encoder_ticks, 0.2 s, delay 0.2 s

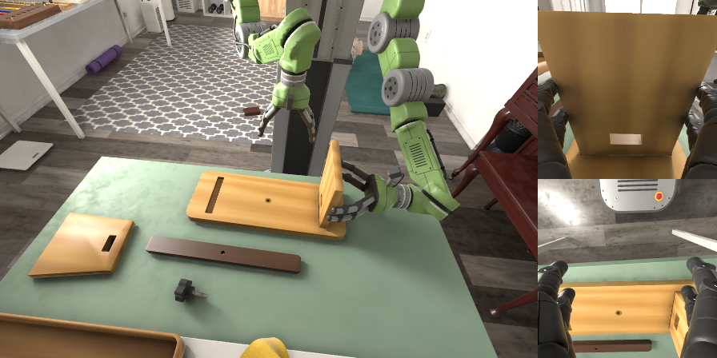R joints -30 -55 84 87 110 159 50, 312 -64 138, 0 0 -100, 0 100 0, 126, tips 18 -74 147, 18 74 147, -18 74 147, -18 -74 147. L joints 17 -2 51 19 133 -133 25, 477 65 106, 1 -100 0, -100 -1 -1, 126, tips 18 80 143, 18 -80 143, -18 -76 145, -18 76 145. Torso joints 724. Base. Camera 893 -55 572, -67 -6 -74, -13 99 4
1707,1425,3008,3040,3301,3859,2618,126,18,-74,147,18,74,147,-18,74,147,-18,-74,147,2239,2023,2625,2260,3557,538,2328,126,18,80,143,18,-80,143,-18,-76,145,-18,76,145,724,0,0,2048

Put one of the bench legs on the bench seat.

1707,1425,3007,3040,3301,3859,2619,126,18,-74,147,18,74,147,-18,74,147,-18,-74,147,2239,2031,2613,2257,3554,539,2320,126,18,45,151,18,-24,151,-18,-19,151,-18,17,150,724,0,0,2048
